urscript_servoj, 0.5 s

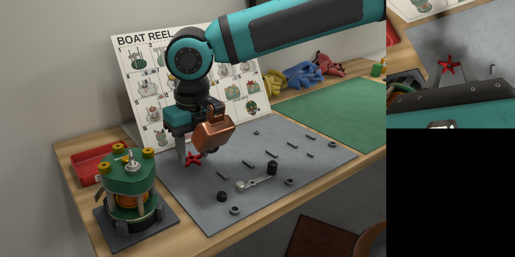R joints -13 11 97 0 72 -125, 742 153 39, 0 0 -100, -67 -74 1, 46. Camera 579 667 409, 26 -83 -49, -96 -29 -2
servoj([-0.2225, 0.1967, 1.6892, -0.0038, 1.2559, -2.1799])
rq_move(149)

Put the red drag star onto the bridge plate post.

servoj([-0.2252, 0.1855, 1.6505, -0.0041, 1.3061, -2.1773])
rq_move(163)
